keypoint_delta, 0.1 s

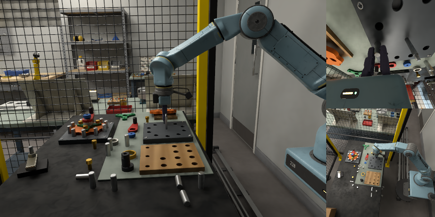R 0 272 856, 0 100 0, 7 0 -100, 13. Base. Camera 318, -1 27 96, 100 3 0

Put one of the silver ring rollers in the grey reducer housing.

R500503500501500487499500513
